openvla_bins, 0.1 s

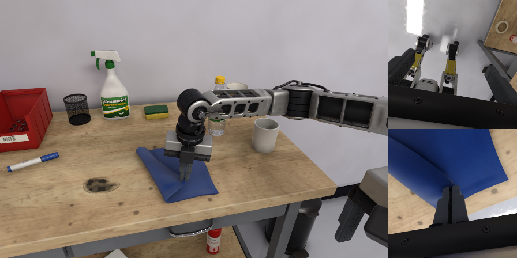R -24 121 683, -11 83 55, 99 13 0, 2. L 219 171 300, -2 86 51, -25 -50 83, 110. Camera 1407, 2 -86 -51

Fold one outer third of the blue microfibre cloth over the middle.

128 129 126 126 135 130 7 128 128 128 128 128 128 255
